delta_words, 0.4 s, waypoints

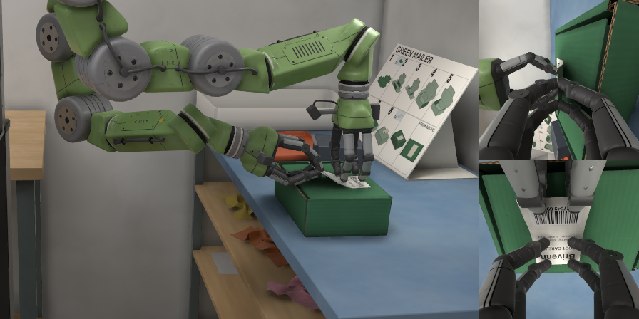R 239 435 1505, 4 100 1, -18 0 98, 24, tips 19 -20 146, 18 20 146, -18 20 147, -18 -20 147. L 165 427 1490, 94 31 17, -30 95 -5, 0, tips 19 4 146, 18 -6 146, -18 -5 146, -18 5 145. Base. Camera 531, 1 27 96, 100 -5 0

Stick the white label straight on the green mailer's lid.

R left 1 down 16 near 1 tipaway 0 open 1t500500500i500501501m500500500r500499500 L right 1 up 1 tipaway 0t500470478i500543465m500542466r500462469 B500500499
